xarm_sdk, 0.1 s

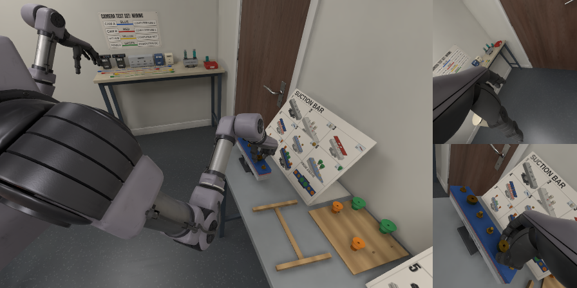R 552 -364 103, -1 -1 -100, 88 -47 0, 25, tips 14 25 124, 22 65 125, 5 65 125, -12 43 55, -28 40 51. L 592 426 346, 0 0 -100, -100 0 0, 96, tips 15 12 123, 26 -105 124, 5 -106 125, -16 -106 122, -40 -102 103. Base. Camera -51 -409 623, 74 27 -62, 35 -94 1
right.set_servo_cartesian([551.9, -364.4, 103.3, -179.7, 0.5, 62.2])
right.set_gripper_position(219)
right.move_thumb(14.3, 25.1, 124.3)
right.move_index(22.1, 65.1, 125.3)
right.move_middle(5.0, 64.5, 124.5)
right.move_ring(-11.8, 42.9, 55.5)
right.move_little(-27.7, 40.2, 51.1)
left.set_servo_cartesian([592.2, 425.5, 346.0, 180.0, 0.0, -90.0])
left.set_gripper_position(850)
left.move_thumb(15.0, 12.0, 123.1)
left.move_index(25.9, -105.4, 124.4)
left.move_middle(5.0, -106.2, 125.3)
left.move_ring(-16.1, -106.3, 121.7)
left.move_little(-39.7, -102.0, 103.2)
base.move(0.0, 0.0, 0.0)

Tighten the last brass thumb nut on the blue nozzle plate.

right.set_servo_cartesian([551.0, -364.1, 104.3, -179.7, 0.1, 90.2])
right.set_gripper_position(314)
right.move_thumb(15.3, 21.1, 124.3)
right.move_index(23.0, 72.3, 125.8)
right.move_middle(5.0, 69.7, 124.5)
right.move_ring(-11.8, 41.9, 60.5)
right.move_little(-26.7, 38.2, 56.1)
left.set_servo_cartesian([592.5, 425.2, 346.0, 180.0, 0.0, -90.0])
base.move(0.1, 0.0, 0.0)
